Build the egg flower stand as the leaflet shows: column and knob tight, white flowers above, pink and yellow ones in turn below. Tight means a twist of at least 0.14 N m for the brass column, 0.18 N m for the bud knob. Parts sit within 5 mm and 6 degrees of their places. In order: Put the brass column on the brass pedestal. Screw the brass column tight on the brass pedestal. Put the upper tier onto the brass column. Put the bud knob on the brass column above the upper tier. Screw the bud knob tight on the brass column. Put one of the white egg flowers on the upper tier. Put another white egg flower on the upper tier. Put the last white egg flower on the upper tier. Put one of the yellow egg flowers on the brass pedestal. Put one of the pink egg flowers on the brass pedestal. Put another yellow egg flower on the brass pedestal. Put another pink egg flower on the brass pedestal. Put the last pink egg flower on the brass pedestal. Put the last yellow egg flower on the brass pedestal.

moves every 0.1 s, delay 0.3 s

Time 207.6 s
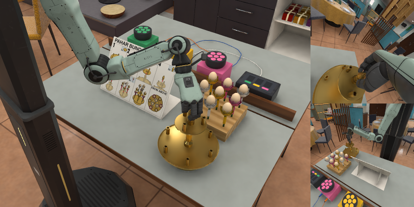C541 R535703469501600496522496403020t518535649i530576650m508574650r487551568e444678504

hold
R502500500500501500500
hold
hold
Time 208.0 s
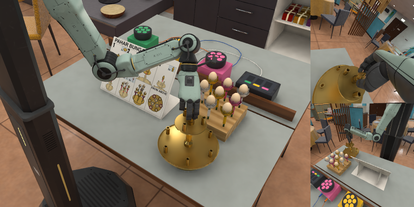C541 R535703469500600496494496400020t518535649i530576650m508574650r487551568e451675504

Rt503505499i500498500
Rt501501500i500499500m500499500
Rt500499500i500501500m500501500
hold
Rt500499500i500502500m500502500
hold
Rt500497500i500504500m500504500
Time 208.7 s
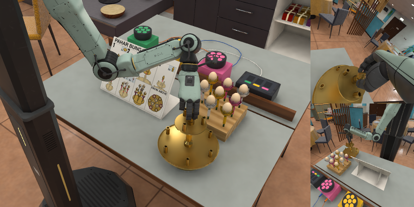C541 R535703469500600496493496400022t518534649i531576650m508574650r487551568e452675504

Rt501493500i500507500m500509500r500498504
Rt501491500i500510500m500513500r500499506
Ri500508500m500509500r500499506
Rr500499507
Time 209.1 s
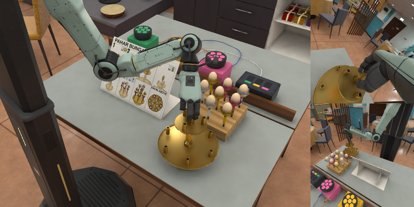C541 R535703469500600496493496400026t518533649i531578650m508577650r487551568e452675504

Rr500499506
hold
hold
R500500500500498500500
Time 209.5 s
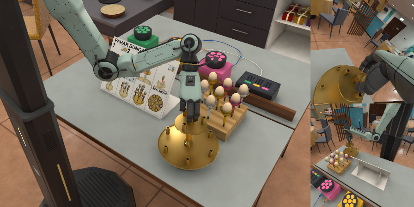C541 R535703469500600496493496400045t519524649i531588650m508589650r487550575e452675504

R500500500500490500500
R500500500500480500500
R500500500500470500500
R499500499500463500500
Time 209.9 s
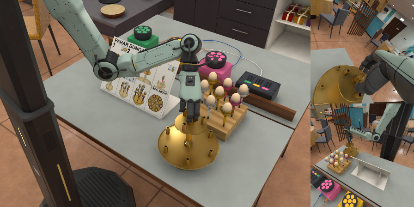C541 R535703469499600496495496400046t519524649i531589650m508589650r487549579e452675504

R499500499500460499500
R499500500501461499500
R499500500500463499500
R500500500500464499500
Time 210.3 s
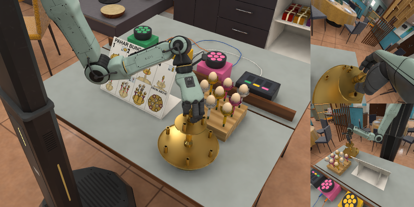C541 R535703469500600496536496407046t519524649i531589650m508589650r487549579e441679504

R500500500500465499500
R499500499501466499500
R499500499501466500500
R500500499501466500500
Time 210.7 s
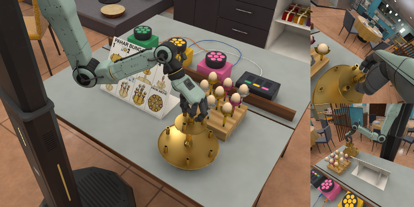C541 R534703469502600497581496442046t519524649i531589650m508589650r487549579e431681502

R500499499501466499500
R500499499501465500500
R500500499500464500500
R501500499500462500500
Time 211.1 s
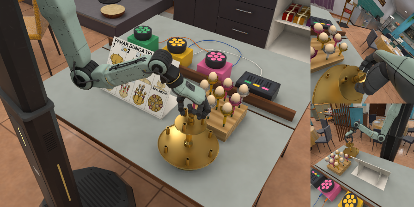C541 R534703469503600499599497490046t519524649i531589650m508589650r487549579e431681498

R501500500501460500500
R501499500501460501500
R500499500501460501500
R500499500501466501500
